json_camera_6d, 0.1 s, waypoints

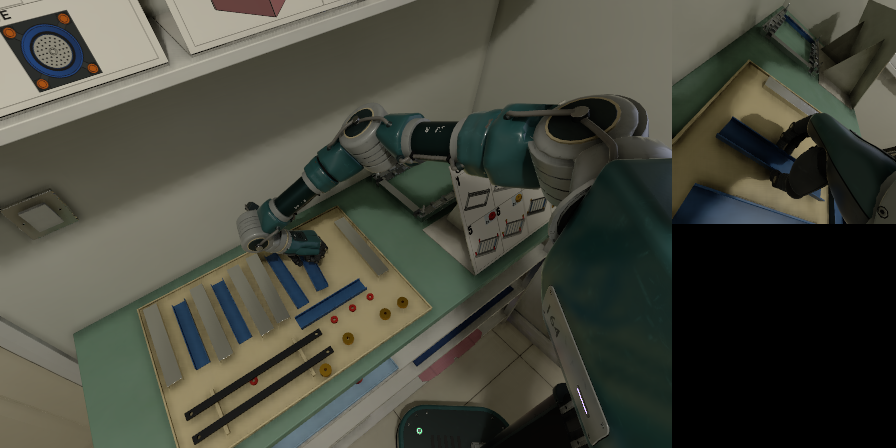R -76 93 946, 7 65 76, 89 -38 25, 29, tips 15 25 124, 23 69 126, 6 69 125, -10 41 58, -21 40 52. Base. Camera 1649, -7 -65 -76
{"arm": {"position": [-0.076, 0.093, 0.946], "rotation": [-0.451, -0.657, 0.604, 0.890, -0.383, 0.248], "gripper": 0.029, "thumb": [0.015, 0.025, 0.124], "index": [0.023, 0.069, 0.126], "middle": [0.006, 0.069, 0.125], "ring": [-0.010, 0.041, 0.058], "little": [-0.021, 0.040, 0.052]}, "base": [0.000, 0.000, 0.000]}

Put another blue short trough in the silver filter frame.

{"arm": {"position": [-0.071, 0.071, 0.932], "rotation": [-0.443, -0.662, 0.605, 0.894, -0.377, 0.242], "gripper": 0.015, "thumb": [0.016, 0.038, 0.121], "index": [0.023, 0.063, 0.124], "middle": [0.006, 0.063, 0.123], "ring": [-0.010, 0.041, 0.057], "little": [-0.021, 0.041, 0.052]}, "base": [-0.001, -0.001, -0.001]}
